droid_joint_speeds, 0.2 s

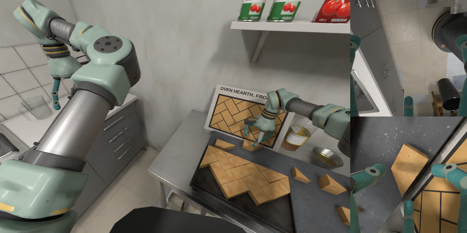R joints 92 36 -107 56 -106 97 -171, 611 -343 116, -7 3 -100, 93 -35 -7, 76, tips 0 -46 147, 40 23 146, -40 23 146. L joints 112 -10 84 80 -64 -129 62, 485 434 379, 0 0 -100, 0 -100 0, 142, tips 0 82 147, 71 -41 147, -71 -41 147. Torso joints 480. Base. Camera 113 12 627, 77 11 -63, 14 -99 0

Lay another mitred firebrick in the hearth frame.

[-0.05, -0.01, 0.01, -0.02, 0.00, -0.05, 0.01, 0.46, 0.000, 0.000, 0.000, 0.000, 0.000, 0.000, 0.000, 0.000, 0.000, 0.00, 0.00, 0.00, 0.00, 0.00, 0.00, 0.00, 0.00, 0.000, 0.000, 0.000, 0.000, 0.000, 0.000, 0.000, 0.000, 0.000, 0.000, 0.000, 0.000, 0.00]
